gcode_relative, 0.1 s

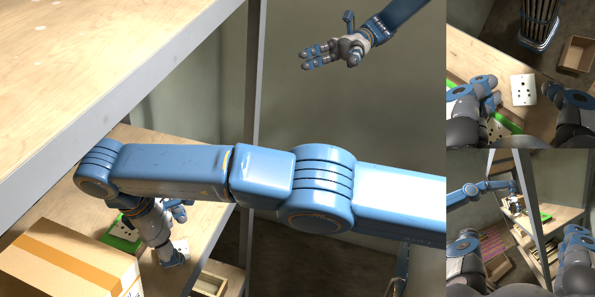R 428 -319 202, 42 90 -7, 85 -42 -33, 115, tips 0 -72 116, 15 70 117, -15 70 117. L 593 216 63, -30 -31 -90, -51 85 -12, 60, tips 0 42 116, 15 -41 118, -15 -41 118. Camera 317 678 674, 29 -74 -61, -93 -36 0

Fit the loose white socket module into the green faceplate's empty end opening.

T2 G91 G1 X-0.3 Y-0.2 Z-7.3 A0.0 B0.0 C0.0 S60.5
